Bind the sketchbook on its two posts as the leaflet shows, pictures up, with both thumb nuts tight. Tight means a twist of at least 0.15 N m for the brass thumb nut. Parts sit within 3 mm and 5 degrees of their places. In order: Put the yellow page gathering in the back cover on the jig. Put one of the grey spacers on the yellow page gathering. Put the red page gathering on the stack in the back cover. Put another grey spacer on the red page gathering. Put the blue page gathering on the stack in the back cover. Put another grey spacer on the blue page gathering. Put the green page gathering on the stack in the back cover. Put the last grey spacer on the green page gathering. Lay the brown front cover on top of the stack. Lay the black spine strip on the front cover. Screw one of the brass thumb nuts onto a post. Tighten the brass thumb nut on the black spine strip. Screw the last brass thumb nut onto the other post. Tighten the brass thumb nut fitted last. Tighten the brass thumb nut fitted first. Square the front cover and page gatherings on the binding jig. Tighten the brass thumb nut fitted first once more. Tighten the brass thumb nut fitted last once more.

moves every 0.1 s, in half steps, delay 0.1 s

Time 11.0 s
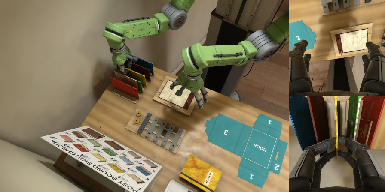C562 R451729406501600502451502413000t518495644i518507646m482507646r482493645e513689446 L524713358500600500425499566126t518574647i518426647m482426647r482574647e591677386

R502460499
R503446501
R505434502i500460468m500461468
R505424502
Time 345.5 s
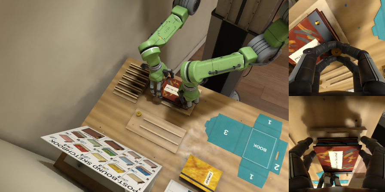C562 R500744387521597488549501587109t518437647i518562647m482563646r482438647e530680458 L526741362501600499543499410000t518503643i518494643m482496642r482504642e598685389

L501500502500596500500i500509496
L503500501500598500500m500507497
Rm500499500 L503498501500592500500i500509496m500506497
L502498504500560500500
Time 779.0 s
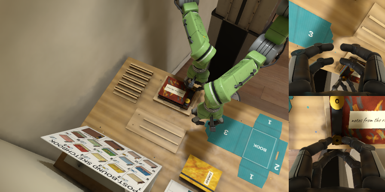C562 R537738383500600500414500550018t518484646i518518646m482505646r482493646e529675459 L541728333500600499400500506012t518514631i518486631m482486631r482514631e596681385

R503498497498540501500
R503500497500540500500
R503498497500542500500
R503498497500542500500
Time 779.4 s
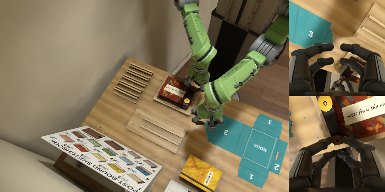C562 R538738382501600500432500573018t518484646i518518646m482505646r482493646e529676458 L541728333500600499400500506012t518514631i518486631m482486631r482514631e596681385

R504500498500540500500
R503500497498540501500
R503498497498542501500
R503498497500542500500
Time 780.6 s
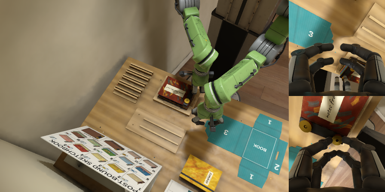C562 R540738378500600499508501600018t518484646i518518646m482505646r482493646e529678455 L541728333500600499400500506012t518514631i518486631m482486631r482514631e596681385

hold
R501498502500508500500
R500498500498518501500
R500498500498530501500
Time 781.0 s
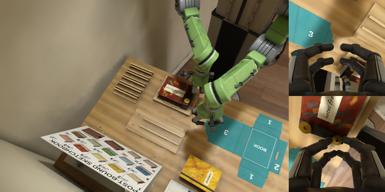C562 R540738378500600500511500599018t518484646i518518646m482505646r482493646e529678454 L541728333500600499400500506012t518514631i518486631m482486631r482514631e596681385

R499498498500536500500
R499500498500540500500
R497500497500542500500t500508497i499487495
R497498497500542500500
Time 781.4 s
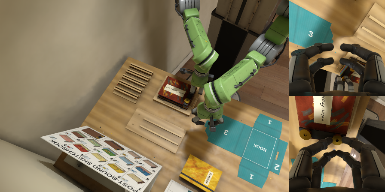C562 R539738377500600499534501594018t518484646i518518646m482505646r482493646e529679453 L541728333500600499400500506012t518514631i518486631m482486631r482514631e596681385

R497498497500540500500
R498498496500540500500
R497498497500540500500
R497498497500542500500
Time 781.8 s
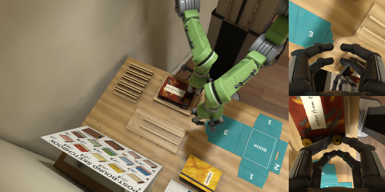C562 R539738376500600500560500580018t518484646i518518646m482505646r482493646e529680452 L541728333500600499400500506012t518514631i518486631m482486631r482514631e596681385

R497498497498542501500
R497498497498540501500
R497500499500540500500
R496498500500540500500
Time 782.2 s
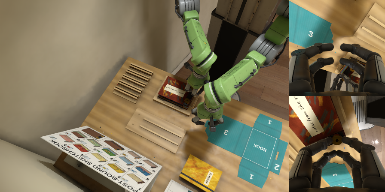C562 R538738375499600499581501559018t518484646i518518646m482505646r482493646e529681452 L541728333500600499400500506012t518514631i518486631m482486631r482514631e596681385

R496498500500542500500i499488496
R496498500500542500500
R496498500501540502500i499488496
R496498500501540502500i499488496
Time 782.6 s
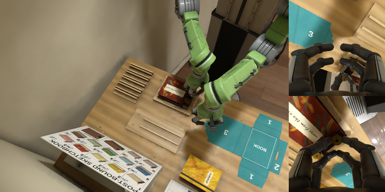C562 R536738374499600500594501533018t518484646i518518646m482505646r482493646e529681451 L541728333500600499400500506012t518514631i518486631m482486631r482514631e596681385

R496498500500540500500i499488495
R496498502500542500500i499488495
R494498502500542500500i499488495
R494498502500540500500i499488496
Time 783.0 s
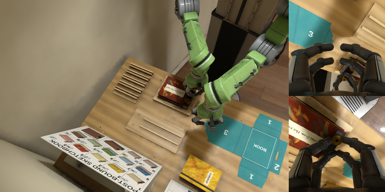C562 R535738374499600500600501505018t518483647i518518646m482505646r482493646e529682451 L541728333500600499400500506012t518514631i518486631m482486631r482514631e596681385

R495498504500538500500i498488496
R495498504500532500500i498488496
R497498503500524500500i498488496
R497498503500514500500t501508497i498487495
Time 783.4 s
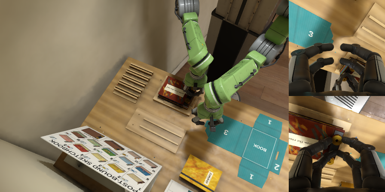C562 R534738374499600500598501478019t518484646i518518646m482505646r482493646e529683451 L541728333500600499400500506012t518514631i518486631m482486631r482514631e596681385

Ri498487495
Ri498487495
Ri498487495
Ri498487495
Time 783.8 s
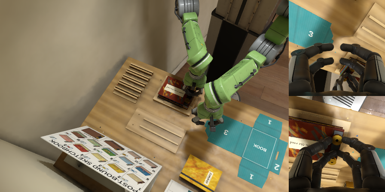C562 R533738374499600500596501472019t519484646i518518646m482505646r482493646e529683451 L541728333500600499400500506012t518514631i518486631m482486631r482514631e596681385

R501498502500508500500i498487496
R499498503500516500500i498488496
R497498503500528500500i498488496
R496498506500536500500i498488495
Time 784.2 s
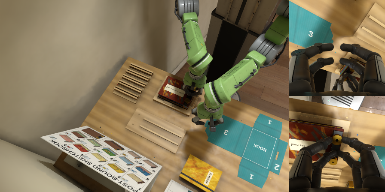C562 R533738374499600501594501465019t519484646i518518646m482505646r482493646e529683451 L541728333500600499400500506012t518514631i518486631m482486631r482514631e596681385

R496498506500540500500i498488495
R496498506500540500500i499488495
R496500506500540500500i499488496
R496500506500540500500i499488496
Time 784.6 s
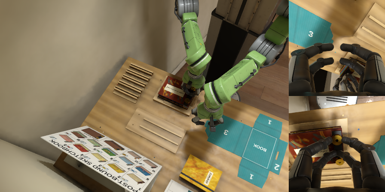C562 R532738375499600501581501441018t519484646i518518646m482505646r482493646e529684452 L541728333500600499400500506012t518514631i518486631m482486631r482514631e596681385

R498498505500540500500i499488496
R498498505500540500500i499488496
R499498507500540500500i499488496
R499500507500538500500
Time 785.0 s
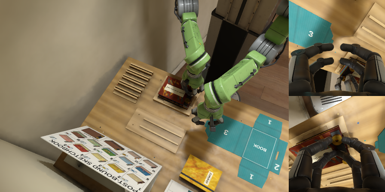C562 R531738376499600501561501420018t519484646i518518646m482505646r482493646e529684453 L541728333500600499400500506012t518514631i518486631m482486631r482514631e596681385

R499498507500538500500
R499498509500540500500
R499500509500540500500
R499500509500540500500
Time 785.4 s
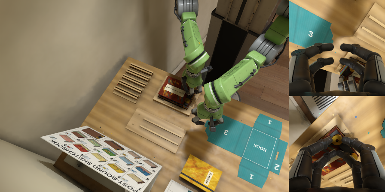C562 R530738377500600501536501407019t519484646i518518646m482505646r482493646e529685454 L541728333500600499400500506012t518514631i518486631m482486631r482514631e596681385

R499498509501540502500
R499498509501540502500
R501500508500540500500
R501498508498540501500
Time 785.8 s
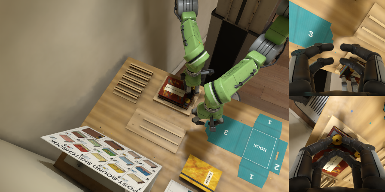C562 R529738378499600502509502400019t519484646i518518646m482505646r482493646e529685455 L541728333500600499400500506012t518514631i518486631m482486631r482514631e596681385

R501498508500538500500
R502498510500538500500
R503498507500540500500
R503498507500538500500
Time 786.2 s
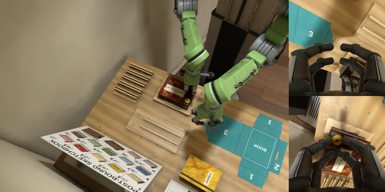C562 R529738380500600501481501402019t519484646i518518646m482505646r482493646e529686456 L541728333500600499400500506012t518514631i518486631m482486631r482514631e596681385

R503498507500532500500
R503498507500524500500
hold
R503498503500504500500
